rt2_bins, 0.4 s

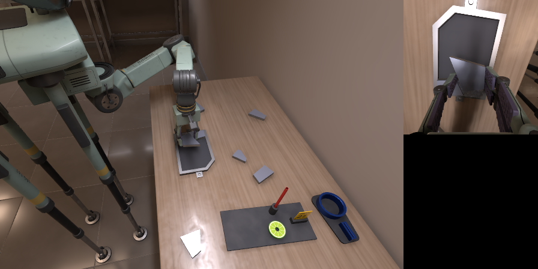R 436 -293 65, 1 0 -100, -98 22 -1, 51. Base. Camera 181 -772 650, 38 57 -72, 84 -54 2

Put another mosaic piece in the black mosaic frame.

0 119 124 121 128 130 107 154 128 128 128
